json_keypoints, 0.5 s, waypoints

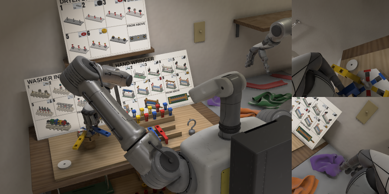R 460 -513 250, 0 0 -100, 100 0 0, 104, tips 9 -10 133, 25 112 135, 7 113 135, -11 113 131. L 583 282 133, -3 1 -100, 39 -92 -3, 1, tips 17 -38 133, 17 -61 135, 7 -48 68, -11 -46 60. Base. Camera -627 596 826, 82 -39 -42, -46 -89 -8
{"right": {"points": [459.8, -513.3, 370.3, 397.8, -513.2, 250.4, 521.5, -513.2, 250.2], "thumb": [8.8, -9.9, 133.1], "index": [24.9, 112.3, 134.9], "middle": [6.5, 112.7, 135.3], "ring": [-11.4, 113.1, 131.3]}, "left": {"points": [587.0, 280.2, 252.6, 587.2, 272.3, 132.5, 579.0, 291.5, 133.0], "thumb": [16.5, -37.7, 133.4], "index": [17.3, -61.4, 134.8], "middle": [6.9, -48.3, 67.8], "ring": [-10.8, -46.3, 60.1]}, "base": [0.0, 0.0, 0.000]}

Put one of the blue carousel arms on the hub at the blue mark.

{"right": {"points": [460.3, -513.5, 370.0, 398.1, -513.4, 250.2, 521.8, -513.4, 249.8]}, "left": {"points": [587.7, 280.5, 239.2, 587.7, 273.1, 119.0, 579.8, 291.5, 119.5], "thumb": [20.5, -66.7, 121.4], "index": [22.2, -34.3, 121.3], "middle": [6.8, -48.2, 68.1], "ring": [-10.8, -46.0, 60.4]}, "base": [0.2, -0.1, 0.000]}
